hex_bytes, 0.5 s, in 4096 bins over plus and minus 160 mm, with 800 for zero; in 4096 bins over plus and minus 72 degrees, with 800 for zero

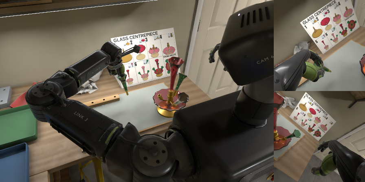R 387 453 753, 0 100 0, -46 0 89, 66, tips 15 6 125, 24 87 126, 7 87 125, -10 40 66, -21 39 59. L -69 520 722, 20 98 -3, 25 -8 -97, 19, tips 15 -28 124, 24 -63 125, 7 -62 125, -10 -43 55, -22 -42 51. Base. Camera 700, 0 63 77, 100 0 0

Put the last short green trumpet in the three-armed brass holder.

7FC800801800800800523800800800800800800800800800800800800800800800D09A2D7FB78593772DF45800800800800800800800800800800800800800800800800800800
